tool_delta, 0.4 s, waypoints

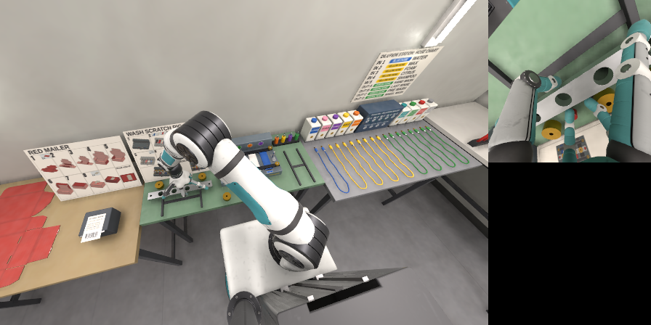R -319 813 408, 0 100 0, -23 0 97, 54, tips 0 -35 146, 111 -36 131, 21 28 146, -21 29 146, -113 -36 129. Base. Head -14 54. Camera 837, 0 81 58, 100 0 0

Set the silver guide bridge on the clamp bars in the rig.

R499499501500500500491t500504500i503499497m497496500r503496500l500500500 B500500500
